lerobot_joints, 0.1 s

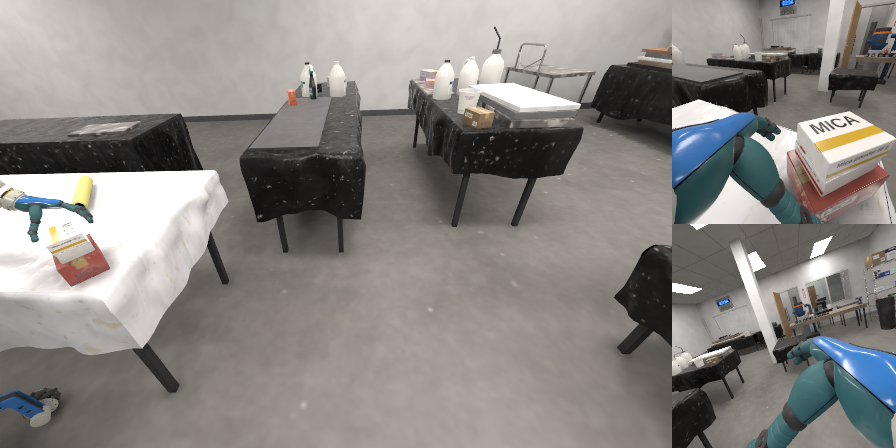R joints 43 14 29 132 5 -102 60, 576 -337 1151, 81 38 -44, 50 -85 17, 96, tips 15 -21 118, 21 114 119, 4 116 120. L joints 61 44 -58 84 56 -41 76, 714 35 864, 7 -63 -77, -99 -12 0, 96, tips 15 21 118, 21 -115 119, 4 -115 120. Torso joints 512. Base. Camera 954 -1061 1349, 49 65 -58, 78 -63 -4
{"right_j1.pos": 43.2, "right_j2.pos": 14.0, "right_j3.pos": 29.2, "right_j4.pos": 132.4, "right_j5.pos": 5.2, "right_j6.pos": -101.6, "right_j7.pos": 59.5, "right_grip.pos": 100, "right_thumb_x.pos": 15.1, "right_thumb_y.pos": -21.4, "right_thumb_z.pos": 117.9, "right_index_x.pos": 21.1, "right_index_y.pos": 114.4, "right_index_z.pos": 118.9, "right_middle_x.pos": 4.0, "right_middle_y.pos": 115.5, "right_middle_z.pos": 120.1, "left_j1.pos": 60.7, "left_j2.pos": 43.6, "left_j3.pos": -57.7, "left_j4.pos": 83.7, "left_j5.pos": 55.9, "left_j6.pos": -40.8, "left_j7.pos": 75.9, "left_grip.pos": 100, "left_thumb_x.pos": 15.2, "left_thumb_y.pos": 20.9, "left_thumb_z.pos": 117.8, "left_index_x.pos": 21.2, "left_index_y.pos": -115.3, "left_index_z.pos": 118.8, "left_middle_x.pos": 4.1, "left_middle_y.pos": -115.0, "left_middle_z.pos": 120.0, "t1.pos": 512.3, "forward.pos": 0.0, "left.pos": 0.0, "turn_left.pos": 0.0}

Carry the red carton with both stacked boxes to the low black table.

{"right_j1.pos": 43.0, "right_j2.pos": 13.6, "right_j3.pos": 30.0, "right_j4.pos": 127.1, "right_j5.pos": 13.9, "right_j6.pos": -99.2, "right_j7.pos": 55.3, "right_grip.pos": 100, "right_thumb_x.pos": 15.0, "right_thumb_y.pos": -21.6, "right_thumb_z.pos": 117.7, "right_index_x.pos": 21.1, "right_index_y.pos": 114.6, "right_index_z.pos": 118.8, "right_middle_x.pos": 4.0, "right_middle_y.pos": 115.9, "right_middle_z.pos": 120.3, "left_j1.pos": 59.6, "left_j2.pos": 44.1, "left_j3.pos": -57.5, "left_j4.pos": 83.6, "left_j5.pos": 56.6, "left_j6.pos": -39.2, "left_j7.pos": 75.3, "left_grip.pos": 100, "left_thumb_x.pos": 15.1, "left_thumb_y.pos": 21.1, "left_thumb_z.pos": 117.7, "left_index_x.pos": 21.2, "left_index_y.pos": -115.3, "left_index_z.pos": 118.9, "left_middle_x.pos": 4.1, "left_middle_y.pos": -115.0, "left_middle_z.pos": 120.1, "t1.pos": 512.5, "forward.pos": 0.0, "left.pos": -0.1, "turn_left.pos": 0.0}
